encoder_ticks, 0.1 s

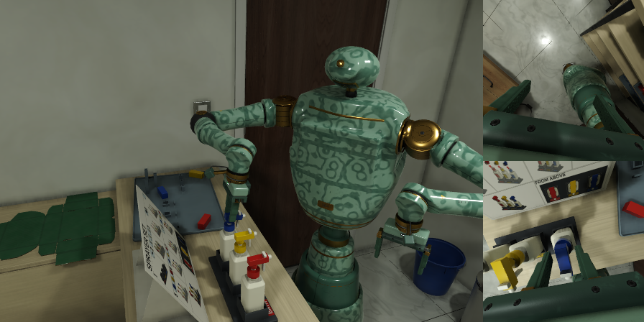R joints 87 44 -87 114 114 -114 144, 442 -201 1057, 12 -10 -99, -61 -79 0, 41. L joints 45 74 -60 143 103 -108 101, 269 282 991, 0 0 -100, 0 -100 0, 110. Torso joints 410. Base. Camera 1215 376 1694, -74 -52 -42, -58 82 1
3042,2554,1057,3344,3343,754,3690,41,2556,2889,1361,3679,3216,818,3195,110,410,0,0,2048

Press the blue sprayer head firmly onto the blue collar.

3038,2555,1057,3344,3336,758,3687,41,2557,2890,1362,3680,3217,817,3195,110,409,0,0,2048
